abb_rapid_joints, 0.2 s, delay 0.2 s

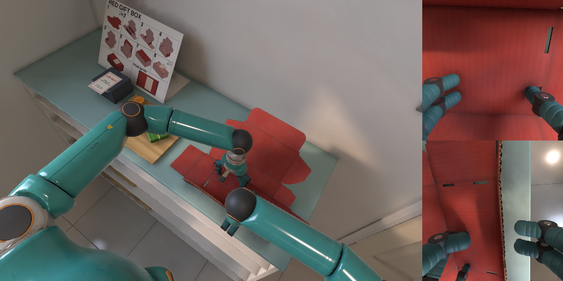R joints 100 53 -72 125 72 -89 -84, 439 -76 904, 30 1 -95, -95 4 -30, 45, tips 0 -32 129, 12 30 131, -12 30 131. L joints 104 35 -83 76 92 -79 -27, 542 25 839, -1 -1 -100, 2 100 -1, 76, tips 0 47 145, 12 -47 146, -12 -46 146. Torso joints 430. Base. Camera 158 -110 1645, 49 29 -82, 59 -80 7
T_ROB_R: MoveAbsJ [99.6,52.8,-72.5,124.7,72.0,-88.7,-83.8], vmax, fine, tool0;
T_ROB_R: g_MoveTo 45.1;
T_ROB_R: Set_thumb [0.0,-31.7,129.2];
T_ROB_R: Set_index [11.5,30.5,130.8];
T_ROB_R: Set_middle [-11.5,30.4,131.2];
T_ROB_L: MoveAbsJ [104.5,34.6,-83.2,76.5,92.0,-79.3,-27.2], vmax, fine, tool0;
T_ROB_L: g_MoveTo 76.3;
T_ROB_L: Set_thumb [0.0,47.0,145.4];
T_ROB_L: Set_index [11.5,-46.7,146.4];
T_ROB_L: Set_middle [-11.5,-46.0,146.2];
Set_torso [429.8];
Set_base [0.0,0.0,0.0];

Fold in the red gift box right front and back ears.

T_ROB_R: MoveAbsJ [89.7,70.9,-61.1,114.4,95.2,-74.4,-114.3], vmax, fine, tool0;
T_ROB_R: g_MoveTo 45.3;
T_ROB_R: Set_index [11.5,30.2,130.8];
T_ROB_R: Set_middle [-11.5,30.8,130.9];
T_ROB_L: MoveAbsJ [103.5,34.2,-83.7,75.7,91.8,-78.7,-28.4], vmax, fine, tool0;
T_ROB_L: g_MoveTo 79.3;
T_ROB_L: Set_thumb [0.0,48.8,145.6];
T_ROB_L: Set_index [11.5,-45.9,146.5];
T_ROB_L: Set_middle [-11.5,-49.9,147.2];
